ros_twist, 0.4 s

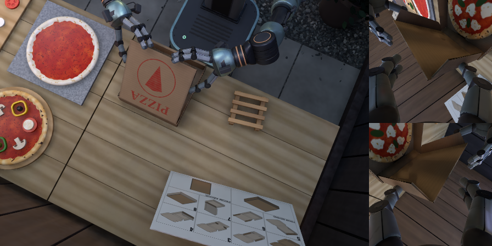R 552 -82 197, 61 74 -29, -28 54 80, 116, tips 0 -67 146, 12 66 147, -12 66 146. L 552 84 197, 61 -74 -29, 28 54 -80, 116, tips 0 67 145, 12 -65 146, -12 -66 146. Base. Camera 811 208 1086, -14 -7 -99, -43 90 0

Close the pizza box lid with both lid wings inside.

right_twist: {linear: {x: -0.043, y: 0.004, z: -0.057}, angular: {x: -0.14, y: 0.07, z: 0.23}}
right_gripper: {position: 0.101}
right_thumb: {thumb_x: 0.000, thumb_y: 0.003, thumb_z: 0.000}
right_index: {index_x: 0.000, index_y: 0.000, index_z: 0.000}
right_middle: {middle_x: 0.000, middle_y: 0.000, middle_z: 0.000}
left_twist: {linear: {x: -0.046, y: -0.003, z: -0.057}, angular: {x: 0.15, y: 0.05, z: -0.23}}
left_gripper: {position: 0.101}
left_thumb: {thumb_x: 0.000, thumb_y: 0.000, thumb_z: 0.000}
left_index: {index_x: 0.000, index_y: 0.000, index_z: 0.000}
left_middle: {middle_x: 0.000, middle_y: 0.000, middle_z: 0.000}
cmd_vel: {linear: {x: 0.000, y: 0.000}, angular: {z: 0.000}}
